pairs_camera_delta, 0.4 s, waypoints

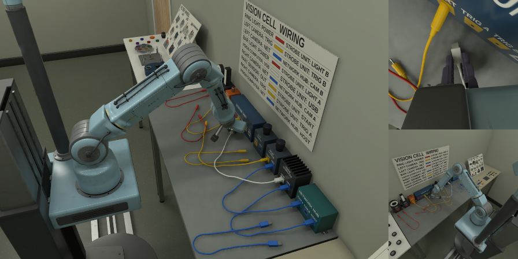R 160 1 1394, 26 42 87, 87 29 -40, 15. Base. Camera 863, -1 -80 -61

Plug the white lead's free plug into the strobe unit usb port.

position x=+2 y=-7 z=-23 rotation rx=-0.1 ry=+9.3 rz=+6.7 grip=-15
